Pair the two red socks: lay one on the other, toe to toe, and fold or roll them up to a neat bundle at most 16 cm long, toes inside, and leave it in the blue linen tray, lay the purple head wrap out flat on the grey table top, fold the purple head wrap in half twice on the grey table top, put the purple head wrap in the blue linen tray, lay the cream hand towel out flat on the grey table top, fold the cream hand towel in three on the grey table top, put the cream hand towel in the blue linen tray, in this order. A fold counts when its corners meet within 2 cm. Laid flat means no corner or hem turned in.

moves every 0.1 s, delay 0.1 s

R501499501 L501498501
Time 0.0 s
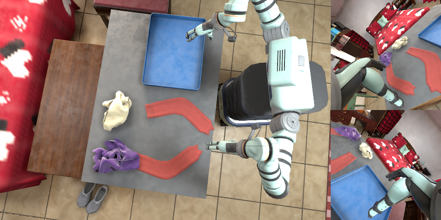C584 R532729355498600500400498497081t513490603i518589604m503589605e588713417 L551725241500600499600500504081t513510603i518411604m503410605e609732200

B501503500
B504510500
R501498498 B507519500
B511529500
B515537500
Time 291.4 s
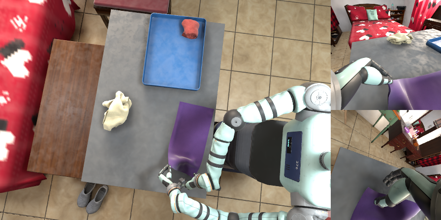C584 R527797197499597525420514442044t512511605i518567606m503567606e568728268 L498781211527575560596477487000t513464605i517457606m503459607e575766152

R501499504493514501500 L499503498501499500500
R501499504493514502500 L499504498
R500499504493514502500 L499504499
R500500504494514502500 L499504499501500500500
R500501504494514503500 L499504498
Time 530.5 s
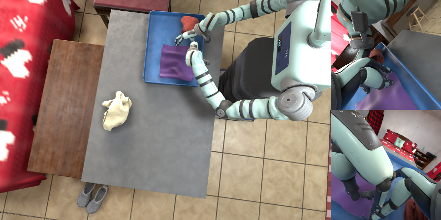C584 R523806380487593467401491514081t507486600i517587605m504590605e618783422 L535800371500600506494506400011t513467605i517429608m504458605e569767283

Rt511503501 Lt500494498i501491499m500502499
R501498496t510504501 Lt499498500i501490497m500501500
Rt510505502 Li501492497m500500501
Rt510505502 Li501491497
Rt510505502 Lt500499500i501495499
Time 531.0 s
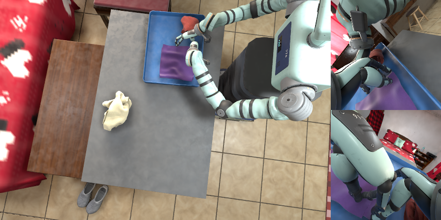C584 R523806380487594467401491514081t506487600i517587605m504590605e618783422 L535801372500600506494506400007t513464605i517430607m503458606e569767283

Rt510506503 Li501501499m500500499
Rt510507503 Li501504499
Rt510508503 Li501505499
L500499496i500504501
Rt507505502 L499498492499499500500i500503501m500501500
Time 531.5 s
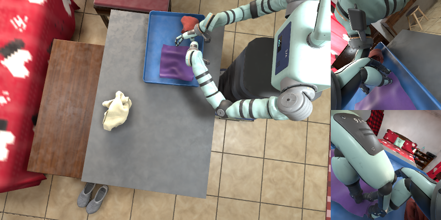C584 R523806380487593467401491514081t510490602i517587605m504590605e618783421 L535801372500600506494506400003t513463605i518437605m503458605e569767283

Rt502503501 L499497490499499500500t500496500i500503501m500504500
Rt498499500 L499497489i500506500m500505500
Rt495498500 L499497488499499500500t500496499i500506499
Rt498496499 L499496489i500507500
Rt497496499 L499497492i500506500
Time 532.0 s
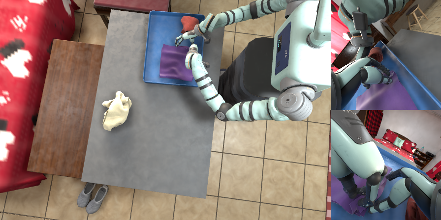C584 R523806379486593467402491515081t514494604i517587605m504590605e618783421 L534800367500600505496505400000t513462605i518443605m503460606e569767279

Rt502496499
Rt501497499 Li500506500
Rt502498499 Li500506500
Rt501499500 Li500506500
Rt498500500 Li500507499m500500499
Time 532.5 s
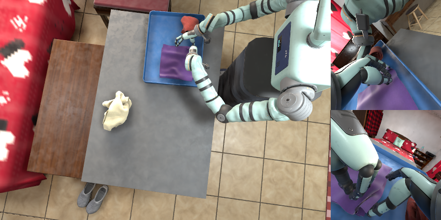C584 R523806380486593467402491515081t515489602i517587605m504590605e618783421 L533800365500600504496504400000t514461605i518451606m503461606e569767277

Rt498501501 Lt499502500i500502499m500497499
hold
Lt500498498i499502498m500499499
Rt501500500 Lt500491497i499506498m501502499
Rt499501500 Lt500490496i499508498m501503499
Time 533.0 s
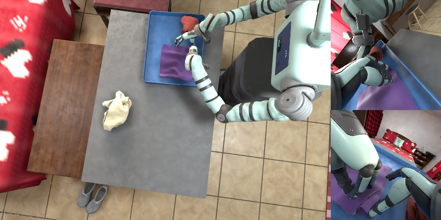C584 R523806380486593467402491515081t514489603i517587605m504590605e618783421 L533800365500600504496504400000t513463605i518453605m503459605e569767277

Li500507498
R501497499500500501500t499501500 L501497495m500502499
R501496499501500502500 L500495490500501501500t500493497i500506497
R501496498501500502500 L500495485
R501495497t500499500 L500495482501502501500t500492497e504502487
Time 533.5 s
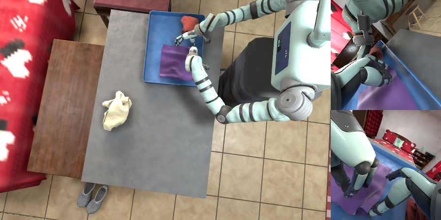C584 R523806379485593467402490515081t513490603i517587605m504590605e618783420 L533799363499600504495504400000t513461604i518454606m504460605e569767276

R501496497500500502500 L500496480501502501500i499507498
R501497497 L501497480500501501500
R501498497 L501499479500501502500
R500498497501500501500 L501499479501502502500t500493497i499506497
R500498496 L501499480
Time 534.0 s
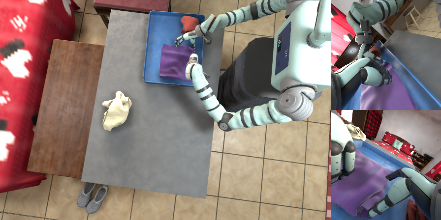C584 R523804378483593468402487515081t513489603i517587605m504590605e619783420 L533798352496600506493505400000t513461604i518454606m504460605e571768266

R501498496 L501500480501501502500
R501499496 L501499480t501491497i499507498
R501499496500500501500 L502499481500501501500
R500499497 L502501483500501501500
L502503485t500493497i500506497
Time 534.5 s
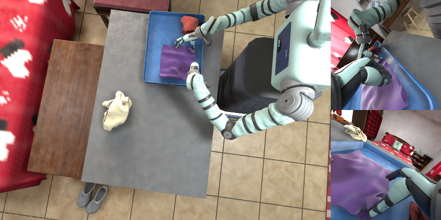C584 R522804376482593468402486515081t513489603i517587605m504590605e619784418 L533798341493600507490507401000t513461604i518454606m504460605e575768257

R501500500 L501504490t500494497m500501499
R501501500 L501504494
Lt501492497i499507498m500502499e503504501
Li499507498
hold
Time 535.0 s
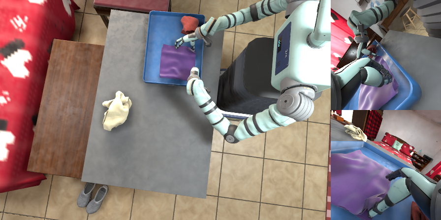C584 R522805376482593468402486515081t513489603i517587605m504590605e619784418 L534800336493599508490507401000t513461604i518454605m504460604e578769254

Rt500501500
L501499500i499506497
Lt501493497
hold
R501499500 Lt501492497i499507498
Rt499500500
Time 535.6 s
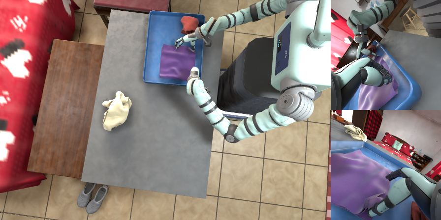C584 R522805376482593468402486515081t513490603i517587605m504590605e619784418 L534800336493599507490507401000t513461604i518454605m503460605e578769254

R501500500499500500500
hold
R501500500500500499500 Lt501493497i500506497
hold
hold
Lt501492497i499507498
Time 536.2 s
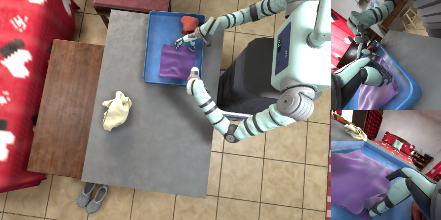C584 R522805375483593468402487515081t513490603i517587605m504590605e618784418 L534800336493599507490507401000t513461604i518454605m503460605e578769254

Rt499500499
Rt499501499
Li499507497
R501500500t499502500
Rt500504501
Rt500506502
R500501500t500506502
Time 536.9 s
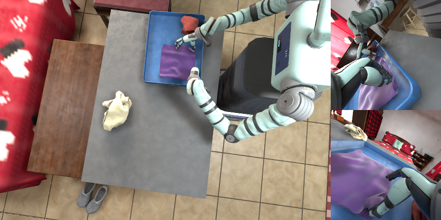C584 R523805375483593468402487515081t513491602i517587605m504590605e618784418 L534800336493599507490507401000t513461604i517454605m503460605e578769254

hold
R501501500500500501500t499505501
Rt498503500
hold
R500500500
Rt497503500
R500501500
hold
R501500500
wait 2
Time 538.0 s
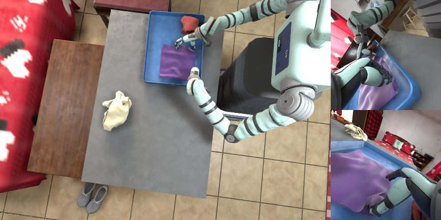C584 R523805375483593467402487515081t514494603i517587605m504590605e618784418 L534800336493599507490507401000t513461604i517454605m503460605e578769254

R500501500
hold
Rt496502500
R501500500
hold
R500501500
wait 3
R501500500 L500500500
L501502500
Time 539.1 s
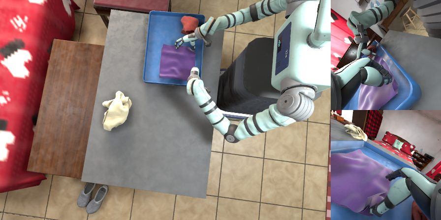C584 R523805375483593467402488515081t513494603i517587605m504590605e618784418 L534800336493599507490507401000t513461604i517454605m503460605e578769254

L501503500500500501500
L502504500
L502504500499500501500t501488497m500506499
R500501501 L501504500
L501503500t501488496
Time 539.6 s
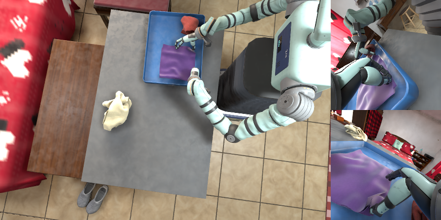C584 R523805375483593467402487515081t513494603i517587605m504590605e618784418 L534803336492599507490506401000t513460604i517454605m503461605e579770254

L501503499m501504498
hold
hold
L501503500
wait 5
L500502499
L500501498
